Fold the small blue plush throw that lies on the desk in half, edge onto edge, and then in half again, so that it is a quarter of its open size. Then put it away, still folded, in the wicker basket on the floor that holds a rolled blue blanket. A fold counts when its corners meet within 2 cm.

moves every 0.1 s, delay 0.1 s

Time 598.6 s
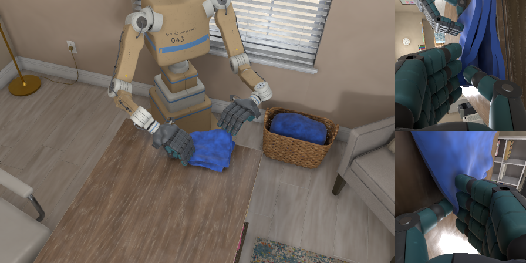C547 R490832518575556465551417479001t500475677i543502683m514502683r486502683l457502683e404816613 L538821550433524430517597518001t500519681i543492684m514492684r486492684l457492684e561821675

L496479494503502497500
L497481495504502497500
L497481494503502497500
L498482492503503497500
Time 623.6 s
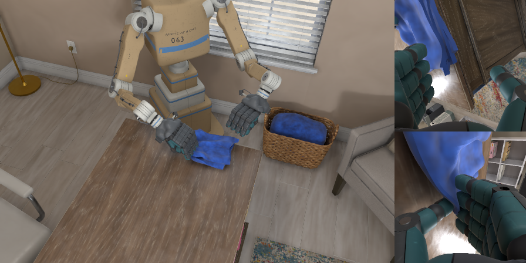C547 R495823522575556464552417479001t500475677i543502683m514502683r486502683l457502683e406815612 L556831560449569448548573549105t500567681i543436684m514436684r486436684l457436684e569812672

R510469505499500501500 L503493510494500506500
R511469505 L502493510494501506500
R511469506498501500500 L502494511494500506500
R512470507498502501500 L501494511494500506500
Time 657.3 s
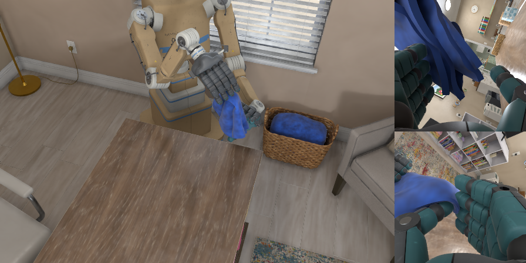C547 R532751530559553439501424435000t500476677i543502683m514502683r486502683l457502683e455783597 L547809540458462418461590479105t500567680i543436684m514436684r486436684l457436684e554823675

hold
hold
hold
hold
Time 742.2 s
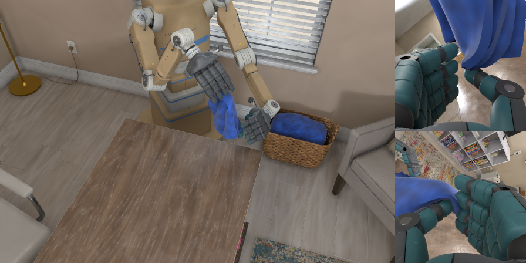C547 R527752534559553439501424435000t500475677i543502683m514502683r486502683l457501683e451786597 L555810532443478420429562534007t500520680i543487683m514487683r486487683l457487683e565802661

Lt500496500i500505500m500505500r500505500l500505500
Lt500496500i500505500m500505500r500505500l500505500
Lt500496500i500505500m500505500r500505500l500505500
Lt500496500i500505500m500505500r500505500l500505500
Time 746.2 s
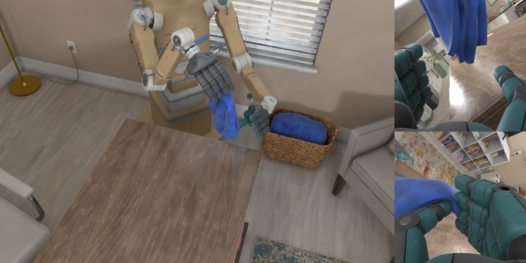C547 R527752534559553439501424435000t500475677i543502683m514502683r486502683l457501683e451786597 L556819548444480419429561534118t500573681i543429683m514429683r486429683l457429683e564823679

hold
hold
hold
hold
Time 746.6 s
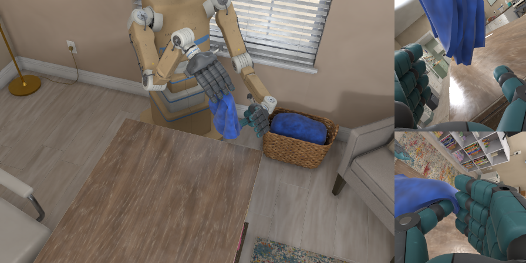C547 R527752534559553439501424435000t500475677i543502683m514502683r486502683l457501683e451786597 L556819548444479420429561534118t500573681i543429683m514429683r486429683l457429683e564823679

hold
hold
hold
hold
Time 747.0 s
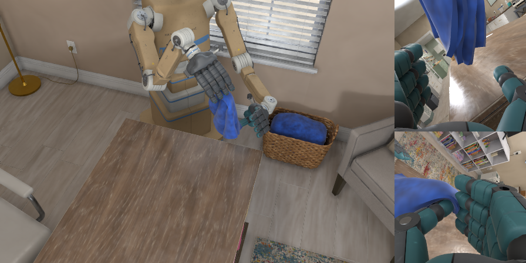C547 R527752534559553439501424435000t500475677i543502683m514502683r486502683l457501683e451786597 L556819548444479420429561534118t500573681i543429683m514429683r486429683l457429683e564823679

hold
hold
hold
hold
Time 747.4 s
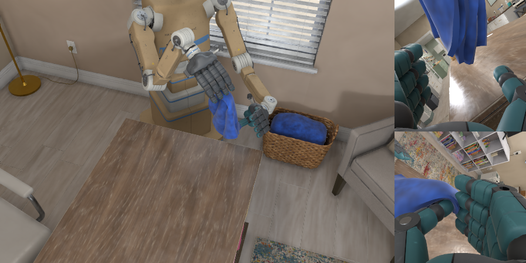C547 R527752534559553439501424435000t500475677i543502683m514502683r486502683l457501683e451786597 L556819548444479420429561534118t500573681i543429683m514429683r486429683l457429683e564823679

hold
hold
L498497501
L496495499
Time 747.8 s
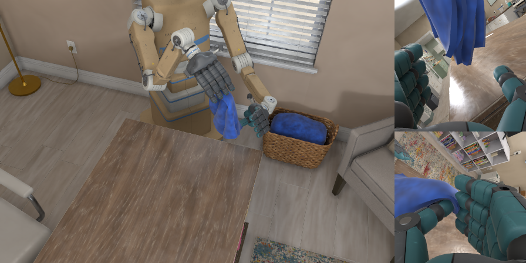C547 R527752534559553439501424435000t500475677i543502683m514502683r486502683l457501683e451786597 L556819548444479420429561534118t500573681i543429683m514429683r486429683l457429683e564823679

L493493497
L492493497
L492493497
L492492496
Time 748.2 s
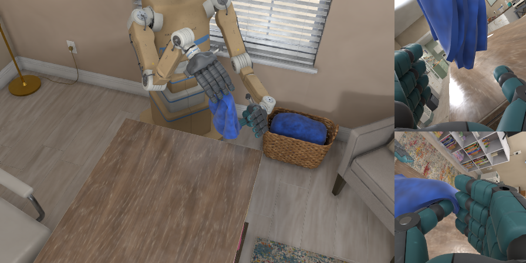C547 R527752534559553439501424435000t500475677i543502683m514502683r486502683l457501683e451786597 L553817545444479420429561534118t500573681i543429683m514429683r486429683l457429683e563822678

L492492496
L493493497
L494494498
L495494498
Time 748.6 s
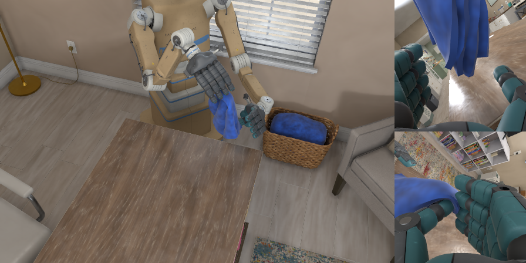C547 R527752534559553439501424435000t500475677i543502683m514502683r486502683l457501683e451786597 L550815543444479420429561534118t500573681i543429683m514429683r486429683l457429683e561821676

hold
L498497502
hold
hold
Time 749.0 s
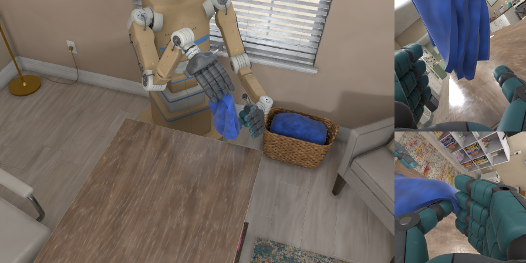C547 R527752534559553439501424435000t500475677i543502683m514502683r486502683l457501683e451786597 L549814543444479420429561534118t500573681i543429683m514429683r486429683l457429683e561821675

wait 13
L500497502499498501500
L500497501498496502500
L499497501497494503500
L499497501496494504500
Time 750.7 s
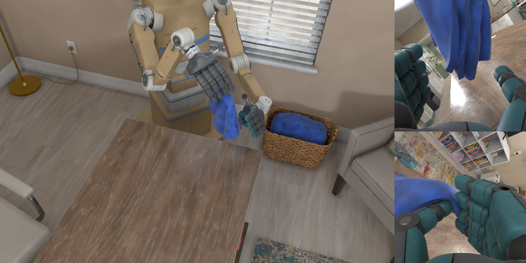C547 R527752534559553439501424435000t500475677i543502683m514502683r486502683l457501683e451786597 L550814542448477418426561530118t500573681i543429683m514429683r486429683l457429683e559823677

L500497501496493505500
L500497500496493505500
L500497501497494504500
L500497501498495503500
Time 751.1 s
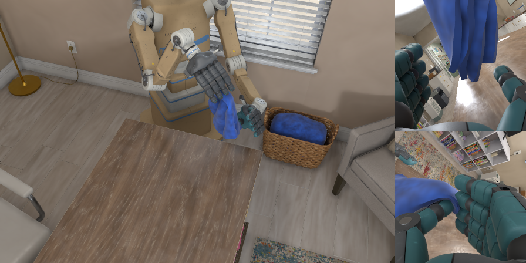C547 R527752534559553439501424435000t500475677i543502683m514502683r486502683l457501683e451786597 L550813541458469415420557519118t500573681i543429683m514429683r486429683l457429683e554826678

hold
hold
hold
L499497500499500500500t500496500i500506500m500506500r500506500l500506500
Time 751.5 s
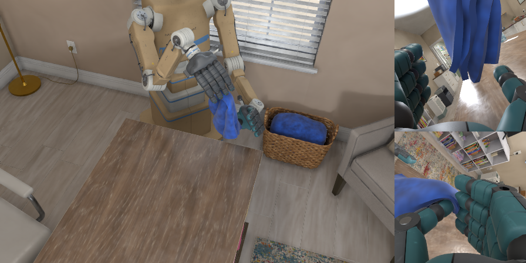C547 R527752534559553439501424435000t500475677i543502683m514502683r486502683l457501683e451786597 L550813541462467414418555515118t500573681i543429683m514429683r486429683l457429683e553827679

L498496498
L497495497t500496500i500506500m500506500r500506500l500506500
L497495496t500496500i500506500m500506500r500506500l500506500
L498495495t500496500i500506500m500506500r500506500l500506500
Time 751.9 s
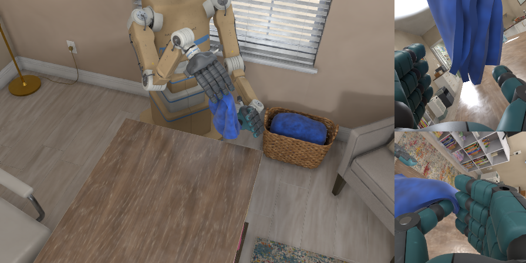C547 R527752534559553439501424435000t500475677i543502683m514502683r486502683l457501683e451786597 L549813539462466414418555515110t500570681i543435683m514435683r486435683l457435683e553825676

L498494495t500496500i500506500m500506500r500506500l500506500
L498494497t500495500i500506500m500506500r500506500l500506500
L498496498t500495500i500506500m500506500r500506500l500506500
Lt500495500i500505500m500505500r500505500l500505500
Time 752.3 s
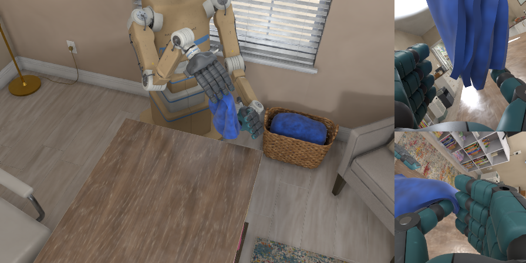C547 R527752534559553439501424435000t500475677i543502683m514502683r486502683l457501683e451786597 L549811537462466414418555515099t500566680i543442683m514442683r486442683l457442683e553823674

Lt500495500i500505500m500505500r500505500l500505500
Lt500495500i500505500m500505500r500505500l500505500
Lt500495500i500505500m500505500r500505500l500505500
L499497502t500495500i500505500m500505500r500505500l500505500
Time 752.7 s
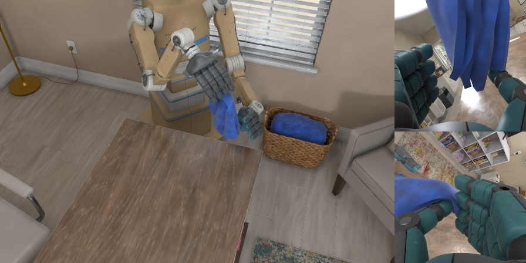C547 R527752534559553439501424435000t500475677i543502683m514502683r486502683l457501683e451786597 L549811536462466414418555515088t500562680i543447683m514447683r486447683l457447683e553822674

Lt500495500i500505500m500505500r500505500l500505500
Lt500495500i500505500m500505500r500505500l500505500
Lt500495500i500505500m500505500r500505500l500505500
Lt500495500i500505500m500505500r500505500l500505500
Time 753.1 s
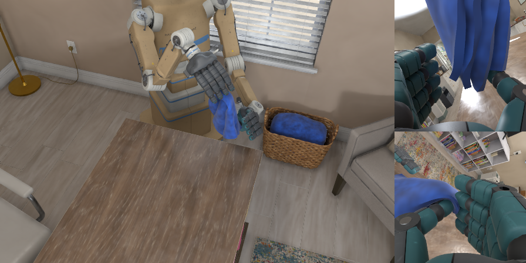C547 R526752534559553439501424435000t500475677i543502683m514502683r486502683l457501683e451786597 L548811536462466414418555515078t500557680i543453683m514453683r486453683l457453683e553822674

Lt500495500i500505500m500505500r500505500l500505500
Lt500495500i500505500m500505500r500505500l500505500
Lt500495500i500505500m500505500r500505500l500505500
Lt500495500i500505500m500505500r500505500l500505500
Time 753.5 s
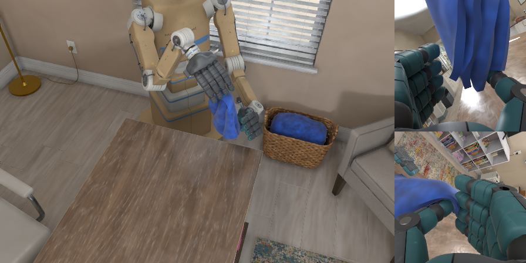C547 R526752534559553439501424435000t500475677i543502683m514502683r486502683l457501683e451786597 L548811536462466414418555515068t500552680i543458683m514458683r486458683l457458683e553822674

Lt500495500i500505500m500505500r500505500l500505500
Lt500495500i500505500m500505500r500505500l500505500
Lt500495500i500505500m500505500r500505500l500505500
Lt500495500i500505500m500505500r500505500l500505500
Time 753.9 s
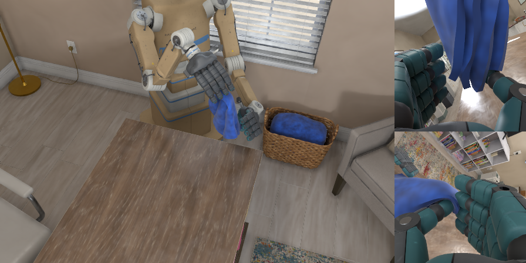C547 R526752534559553439501424435000t500475677i543502683m514502683r486502683l457501683e451786597 L548811536462466414418555515058t500548680i543464683m514464683r486464683l457464683e553822674

Lt500495500i500505500m500505500r500505500l500505500
Lt500495500i500505500m500505500r500505500l500505500
Lt500495500i500505500m500505500r500505500l500505500
Lt500495500i500505500m500505500r500505500l500505500
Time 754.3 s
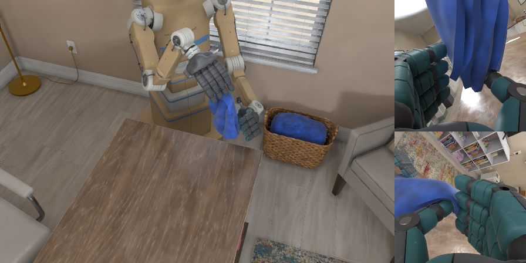C547 R526752534559553439501424435000t500475677i543502683m514502683r486502683l457501683e451786597 L548811536462466414418555515048t500543681i543470683m514470683r486470683l457470683e553822674

Lt500495500i500505500m500505500r500505500l500505500
Lt500495500i500505500m500505500r500505500l500505500
Lt500494500i500505500m500505500r500505500l500505500
Lt500494500i500505500m500505500r500505500l500505500
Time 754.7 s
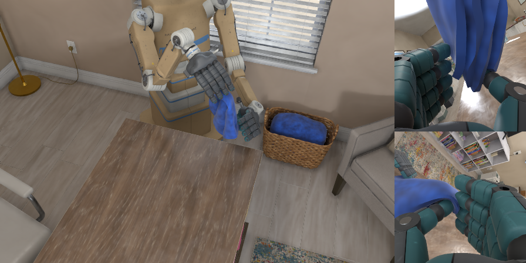C547 R526752534559553439501424435000t500475677i543502683m514502683r486502683l457501683e451786597 L548811536462466414418555515037t500539681i543476683m514476683r486476683l457476683e553822674

Lt500494499i500505500m500505500r500505500l500505500
Lt500494499i500504500m500504500r500504500l500504500
Lt500494500i500504500m500504500r500504500l500504500
Li500504500m500504500r500504500l500504500
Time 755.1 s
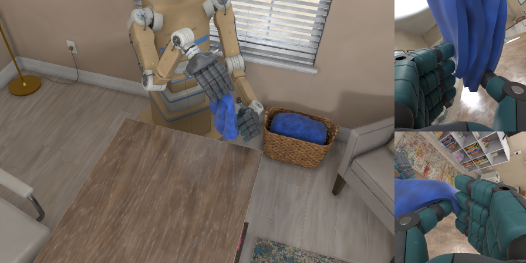C547 R526752534559553439501424435000t500475677i543502683m514502683r486502683l457501683e451786597 L548811536462466414418555515026t500533680i543481683m514481683r486481683l457481683e553822674

Lt500496500i500504500m500504500r500504500l500504500
Lt500495500i500504500m500504500r500504500l500504500
Lt500495500i500504500m500504500r500504500l500504500
Lt500495500i500504500m500504500r500504500l500504500
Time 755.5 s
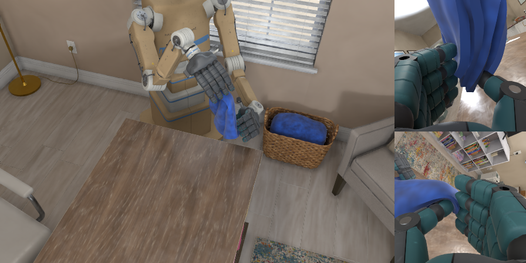C547 R526752534559553439501424435000t500475677i543502683m514502683r486502683l457501683e451786597 L548811536462466414418555515017t500528680i543486683m514486683r486486683l457486683e553822674

Lt500495500i500505500m500505500r500505500l500505500
Lt500495500i500505500m500505500r500505500l500505500
Lt500495500i500505500m500505500r500505500l500505500
Lt500495500i500505500m500505500r500505500l500505500
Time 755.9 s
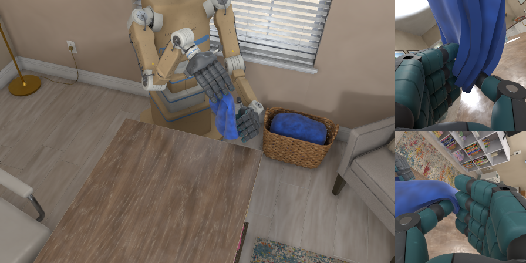C547 R526752534559553439501424435000t500475677i543502683m514502683r486502683l457501683e451786597 L548811536462466414418555515008t500524680i543490683m514490684r486490683l457490683e553822674

Lt500495500i500505500m500505500r500505500l500505500
Lt500495498i500502499m500502499r500502499l500502499
Lt500484494i500507497m500507497r500507497l500506497
Lt500475489i500510495m500510495r500510495l500510495
Lt500473488i500512495m500512495r500512495l500512495
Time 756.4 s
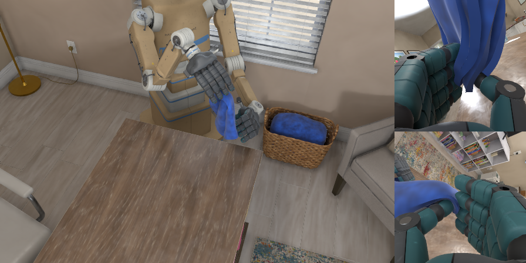C547 R526752534559553439501424435000t500475677i543502683m514502683r486502683l457501683e451786597 L548811536462466414418555515003t500522680i543493684m514493684r486493684l457493683e553822674

hold
hold
hold
R491500504 L499488505500500497500
R482502507499500499500 L498477506500501493500
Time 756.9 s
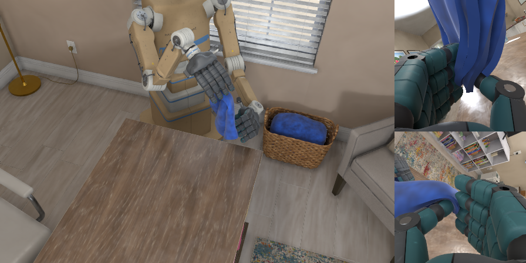C547 R525753534558553439501424435000t500475677i543502683m514502683r486502683l457501683e450787597 L549810536461467414419557515002t500522680i543494683m514494683r486494683l457494683e553823674

R474503509 L497469507500501490500
R471504509 L497466507500501489500
R470505509500500499500 L498465508499502488500
R470506508 L498464508499502488500
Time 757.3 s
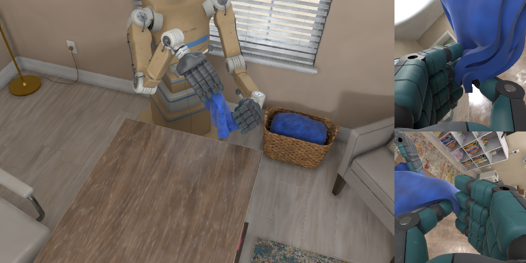C547 R513755538559551438500423436000t500475677i543502683m514502683r486502683l457501683e436791596 L547797539455474415429569516002t500522680i543494683m514494683r486494683l457494683e556823676

R471506508499500499500 L497464507500501489500
R473506509 L497464507499501489500
R477509509 L497464508498502488500
R481511508500500500500 L498465508498503489500
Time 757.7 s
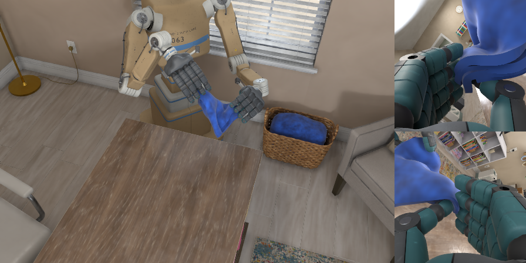C547 R501759541560550437499422437000t500475677i543502683m514502683r486502683l457501683e419793596 L546782541449481416443580516002t500522680i543494683m514494683r486494683l457494683e560820674

R485514507499500499500 L498465507498503489500
R488516507 L497465507498502488500
R490517507 L496464507498502488500
R491516508 L496464507498503489500
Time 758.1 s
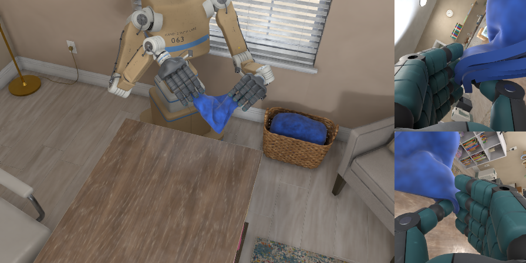C547 R496767544560549437498422438000t500475677i543502683m514502683r486502683l457501683e407798600 L545768543444488418458590516001t500522680i543494683m514494683r486494683l457494683e566813670

R491517507499499499500 L497465507498503489500
R491517507 L497466508498503489500
R492514506 L497470507498502490500
R494509505 L498476505498502492500
